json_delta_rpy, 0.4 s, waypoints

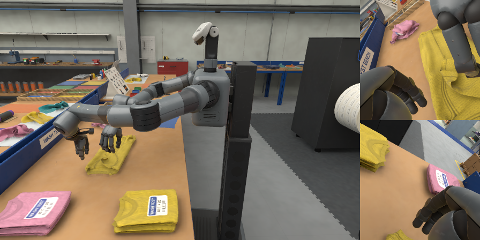R 482 228 119, 0 0 -100, 26 97 -1, 29, tips 17 24 123, 26 69 125, 6 70 125, -15 71 121. L 617 272 100, 0 0 -100, -30 95 0, 31, tips 16 -23 124, 26 -70 124, 6 -71 124, -15 -71 121. Base. Camera 78 1122 606, 10 -93 -35, -99 -11 1

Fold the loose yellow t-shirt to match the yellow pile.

{"right": {"position": {"x": -1.5, "y": 21.0, "z": -28.0}, "rotation": {"roll": 0.2, "pitch": -0.3, "yaw": 3.7}, "grip": 0.29, "thumb": {"thumb_x": -0.1, "thumb_y": 1.2, "thumb_z": 0.3}, "index": {"index_x": 0.0, "index_y": -0.4, "index_z": 0.0}, "middle": {"middle_x": 0.0, "middle_y": -0.8, "middle_z": 0.0}, "ring": {"ring_x": 0.0, "ring_y": -1.0, "ring_z": 0.0}}, "left": {"position": {"x": -2.7, "y": -1.6, "z": -21.5}, "rotation": {"roll": -0.1, "pitch": 0.0, "yaw": -2.3}, "grip": 0.28, "thumb": {"thumb_x": 0.8, "thumb_y": -3.0, "thumb_z": -0.3}, "index": {"index_x": 0.0, "index_y": 1.2, "index_z": 0.0}, "middle": {"middle_x": 0.0, "middle_y": 1.1, "middle_z": 0.0}, "ring": {"ring_x": 0.0, "ring_y": 0.9, "ring_z": 0.0}}}
